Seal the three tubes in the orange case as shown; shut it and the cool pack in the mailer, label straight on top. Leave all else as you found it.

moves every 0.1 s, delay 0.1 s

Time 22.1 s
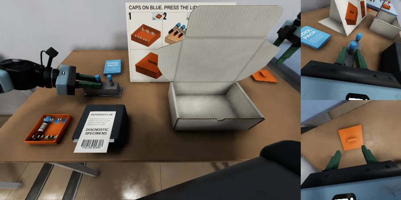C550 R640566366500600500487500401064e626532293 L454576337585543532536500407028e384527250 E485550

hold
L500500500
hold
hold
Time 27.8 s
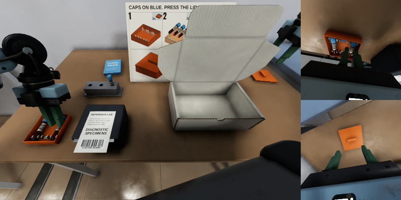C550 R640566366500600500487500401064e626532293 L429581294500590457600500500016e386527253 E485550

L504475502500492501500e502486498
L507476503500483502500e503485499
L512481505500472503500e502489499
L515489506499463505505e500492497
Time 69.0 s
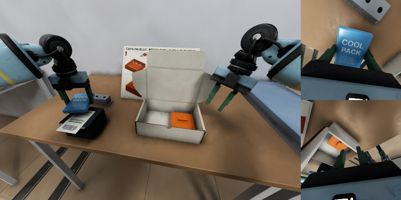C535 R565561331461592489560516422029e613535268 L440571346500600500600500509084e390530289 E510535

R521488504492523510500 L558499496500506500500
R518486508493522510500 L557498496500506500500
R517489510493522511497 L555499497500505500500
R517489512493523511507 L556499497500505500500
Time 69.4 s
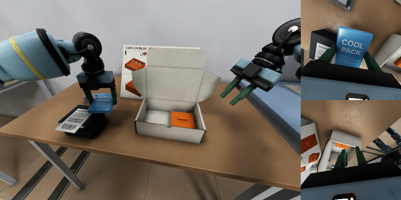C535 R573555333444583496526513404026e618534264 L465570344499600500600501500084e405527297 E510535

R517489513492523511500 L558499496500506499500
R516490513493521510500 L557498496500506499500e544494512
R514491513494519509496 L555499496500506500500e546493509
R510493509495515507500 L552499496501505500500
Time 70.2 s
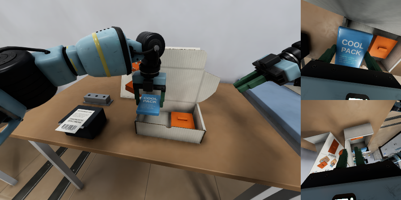C535 R582550341430571511484499401022e621536262 L507569341500600500599500485084e441525304 E510535

L512500500
L505500499
hold
L500499500
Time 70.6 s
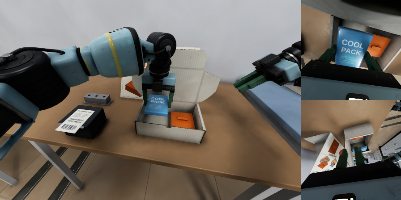C535 R582550341430571511484500401022e621536262 L511570341500600500599500484084e444525304 E510535

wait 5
L500500500
hold
hold
hold
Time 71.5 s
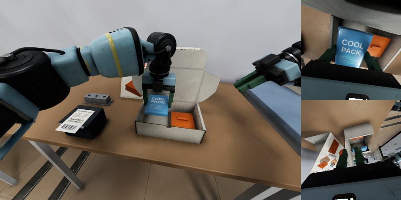C535 R582550341430571511484500401022e621536262 L511570341500600500599500484084e445525304 E510535

L501511502500501500500
L502523503
L501532503
L500535501
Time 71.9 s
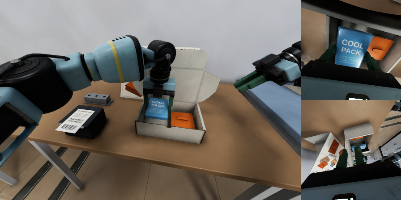C535 R582550341430571511484500401022e621536262 L512581342500600500599500483084e445530305 E510535

L500533500
L500528500
L500520500
L500513500500500500514
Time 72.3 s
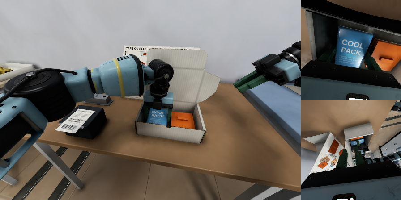C535 R582550341430571511484500401022e621536262 L512591342500600500599500483084e444537306 E510535

L500506500500501500508
hold
hold
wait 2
R491494511500501500500 L500485500e501490499
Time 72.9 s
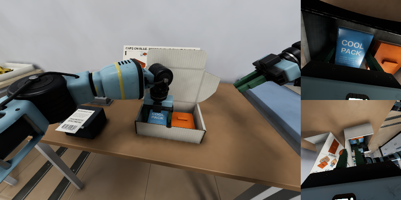C535 R582550341430571511484500401022e621536262 L512593342500600500598500482092e444537306 E510535

R482487522 L500469500e500481497
R480486523 L500457500
R486490519 L498454500500498499500
R494495510 L491460501497492498500
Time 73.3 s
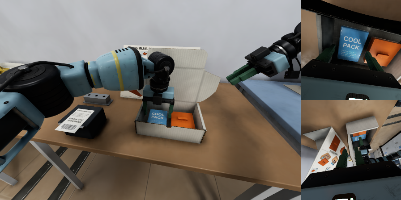C535 R575544350430571511483499401022e608530271 L512575342500600500599500484092e444528305 E510535

R498498503 L480472501493486496491
L472480501490481493500
L469484501489478492488
L468486502489477492500
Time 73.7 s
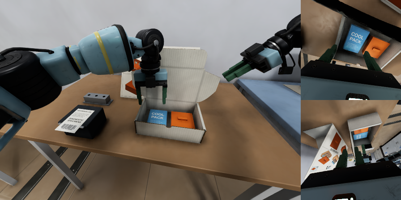C535 R574544351430571512483500401022e607529271 L502566342509599490599491507076e433526304 E510535

L468486502489477492488
L468486503488477493500
L470486504488477493488e470500493
L473486506489477492500
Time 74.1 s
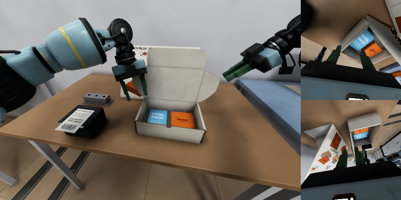C535 R575544351430571512483500401022e607529271 L488560344527594479589485543052e419527302 E510535

L475485508489477492488
L478486510489477492500
L483486513489477492488
L488486518489477493500
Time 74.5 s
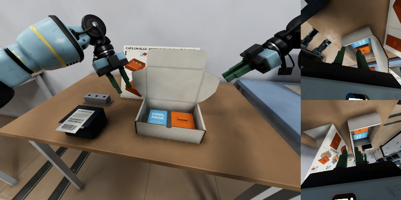C535 R575544351430571512483500401022e607530271 L477553348548585477562485577022e409529299 E510535

L494486523489477493500
L504486527489479493500
L510488529491481493500
L511490527493484494500
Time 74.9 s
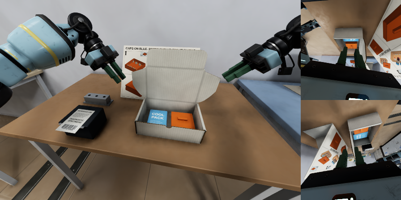C535 R575544351430571512483500401022e607530271 L477547360564575483532495595023e415529301 E510535

L509493522494487496500
L507495514496491497500
L504496508498495498500
L501498504
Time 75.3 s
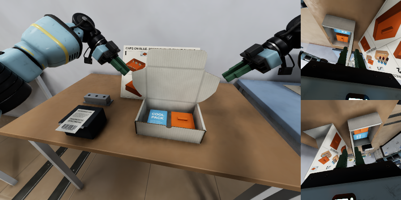C535 R575544351430571512483500401022e607530271 L480544367570571487518500598023e421528303 E510535

L501499501500499500500
hold
hold
R493506499500501500500 L506507499
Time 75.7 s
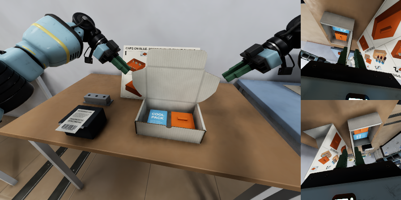C535 R575544351430571512483500401022e607530271 L480544367570571488517500599023e422528303 E510535

R486513499 L513514497
R484517500 L516517496500501500500
R484517500500500500492 L516516495500501500492
R486514501 L514515496
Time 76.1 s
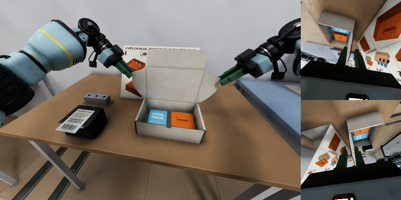C535 R568551350431571512483500402015e610535270 L487551365569571487518500598016e420532303 E510535

R490511502 L510511498
R494506501 L506506499
hold
hold
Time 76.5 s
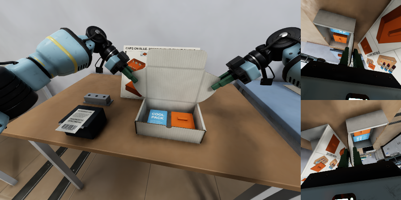C535 R565554351431571512482500402014e610536270 L490554365569571487518500598015e420533304 E510535

R500500500500500500486 L499500500500500500486
hold
L500500500
hold
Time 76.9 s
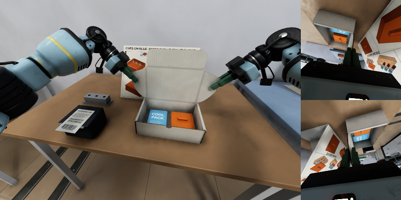C535 R565554351430571512482500402003e610536270 L490554365570571487518500598002e420533304 E510535

hold
hold
R499500498500506500500 L500500498500494500500e486496497
R498500496500513500500 L500500495500488500500
R497500493500519500500 L500500492500481500500
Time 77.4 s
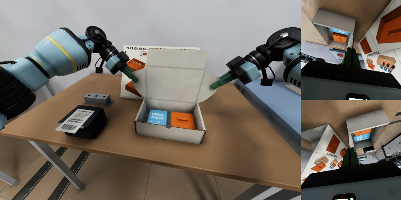C535 R565553350432571519473500404002e615537267 L490553364570571494509500600002e414531302 E510535

R496500492499524500500e529495472 L501500491500475501500
R495500491499527500500 L502500490500473501500
R494500491500527499500 L503501489500473500500
R493501491500527499500 L503502489501473500500
